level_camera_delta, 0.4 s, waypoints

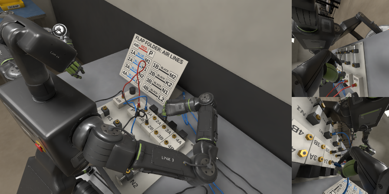R 137 708 590, -30 81 51, -94 -16 -30, 2, tips 18 34 124, 16 58 125, 7 45 62, -10 43 56, -22 42 51. L -300 615 753, 61 79 -8, 13 0 99, 13, tips 15 -27 124, 15 -67 125, 6 -44 74, -10 -41 66, -21 -39 60. Base. Camera 826, 4 71 70, 100 -6 0

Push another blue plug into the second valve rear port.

R484504503520474498498t498514495i502487495m500500501r500499500l500500500 L500500500500500500499t500500500i500500500m500500500r500500499l500500500 B500500500
